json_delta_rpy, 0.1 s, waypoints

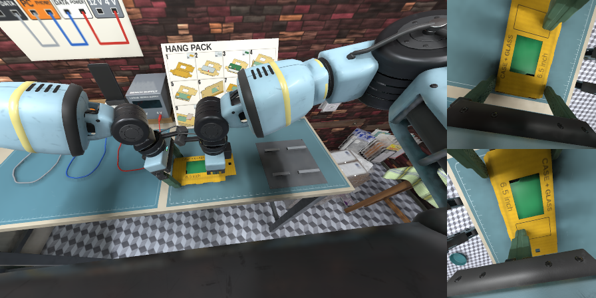R 430 -8 30, 0 0 -100, 100 1 0, 0. L 450 113 20, -1 -26 -97, -100 0 1, 99. Base. Head -6 52. Camera 188 -8 443, 61 -6 -79, -11 -99 0

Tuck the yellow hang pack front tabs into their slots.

{"right": {"position": {"x": 0.1, "y": 0.0, "z": -1.8}, "rotation": {"roll": 0.0, "pitch": 0.2, "yaw": 0.0}}, "left": {"position": {"x": 0.7, "y": 0.9, "z": -3.2}, "rotation": {"roll": -0.3, "pitch": -0.6, "yaw": 0.0}, "grip": 0.88}, "base": {"forward": 0.3, "left": 0.3, "turn_left": 0.0}, "head": {"pan": -0.2, "tilt": -0.2}}
